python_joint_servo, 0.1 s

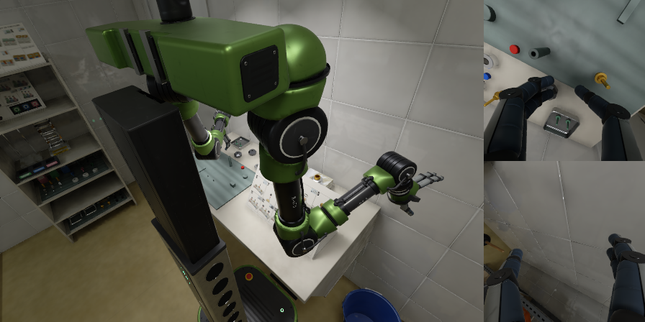R joints 24 -1 120 -6 -99 -5, 539 -435 294, 78 -37 -50, 51 -9 86, 126, tips 0 -75 146, 12 74 147, -12 74 147. L joints 39 15 79 -33 -84 -108, 438 568 121, 3 -10 -99, -36 93 -10, 31, tips 0 25 146, 12 -24 147, -12 -23 147. Torso joints 770. Base. Camera -224 -472 939, 48 63 -61, 73 -67 -12
right.servo_j([0.411, -0.023, 2.098, -0.099, -1.725, -0.093])
right.gripper.move(0.126)
right.move_thumb(0.000, -0.075, 0.146)
right.move_index(0.012, 0.074, 0.147)
right.move_middle(-0.012, 0.074, 0.147)
left.servo_j([0.681, 0.270, 1.383, -0.567, -1.468, -1.878])
left.gripper.move(0.031)
left.move_thumb(0.000, 0.025, 0.146)
left.move_index(0.012, -0.024, 0.147)
left.move_middle(-0.012, -0.023, 0.147)
torso.move(0.770)
base.move(0.000, 0.000, 0.000)

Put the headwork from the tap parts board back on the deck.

left.servo_j([0.800, 0.375, 1.192, -0.578, -1.384, -1.829])
